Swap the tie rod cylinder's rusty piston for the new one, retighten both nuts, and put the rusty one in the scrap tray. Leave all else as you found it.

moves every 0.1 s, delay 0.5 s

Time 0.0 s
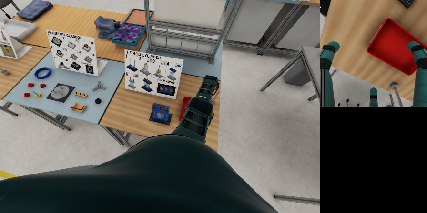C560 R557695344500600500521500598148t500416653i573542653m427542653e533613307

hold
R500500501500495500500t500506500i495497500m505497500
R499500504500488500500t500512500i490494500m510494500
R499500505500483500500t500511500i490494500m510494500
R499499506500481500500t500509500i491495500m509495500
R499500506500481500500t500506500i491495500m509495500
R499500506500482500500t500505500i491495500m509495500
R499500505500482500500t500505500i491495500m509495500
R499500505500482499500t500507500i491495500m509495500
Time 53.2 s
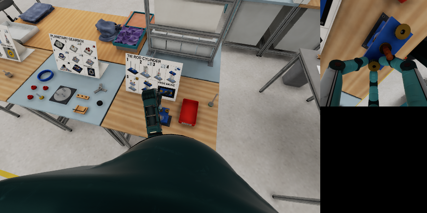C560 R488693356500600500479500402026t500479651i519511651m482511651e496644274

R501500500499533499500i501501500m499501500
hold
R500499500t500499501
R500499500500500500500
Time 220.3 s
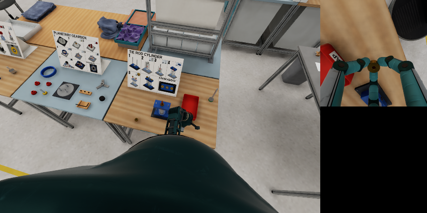C560 R535721334500600499405499469019t500483652i516509651m484509651e505646267

R499502500i481487488m520486487
Ri481487488m520486487
Ri481487488m520486487
Ri481487488m520486487
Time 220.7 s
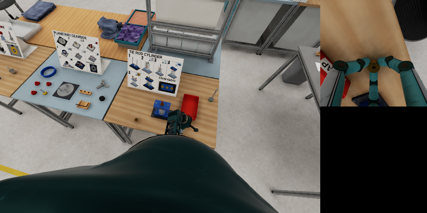C560 R536728334500600500405499469019t500483652i516509651m484509651e506645270

Ri481487488m520486487
Rt500513493i485490491m516489490
Rt500505498i495496498m506496498
Rt500499500i501500500m499500500
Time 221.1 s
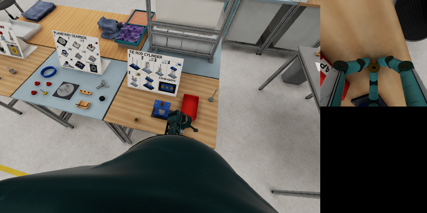C560 R535729334500600500405500469019t500483652i516509651m484509651e506645270

Rt500499500
Rt500498500i501501500m499501500
Rt500498500i502501500m498501500
Rt500494500i505503500m495503500
Rt500491500i507504500m492504500
Rt500490500
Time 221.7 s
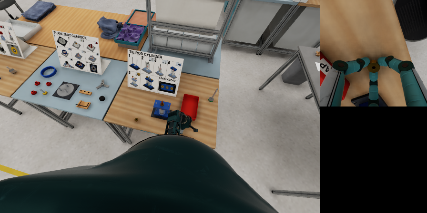C560 R535729334500600500405500469022t500481652i517510652m483510652e506645270

Rt500492501
Ri502501501m497502501
Rt500501500i498499500m501499500
R500499500t500508498i490494497m510494497
Rt500516495i482489492m518489492
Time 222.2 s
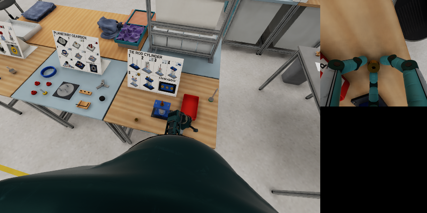C560 R535729334500600500405500469038t500472652i523513652m477513652e506645270

Rt500517493i481489490m520489490
Rt500495502i509505503m492504503
Rt500491503i512507504m489506504
R500497501t500489504i515508505m487508505
R500486500t500489502i512507502m488507502
